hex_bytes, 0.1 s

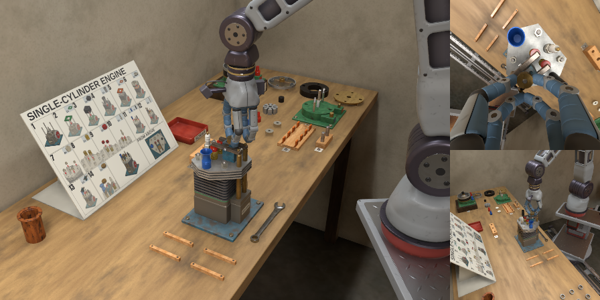R 35 528 932, 0 100 0, -27 0 96, 21, tips 18 -18 146, 18 19 146, -18 3 146, -18 -7 146. Base. Camera 761, 0 52 86, 100 0 0

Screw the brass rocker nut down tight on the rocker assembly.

7FF801806800800800F33800800800800800800800800800800800800800800800
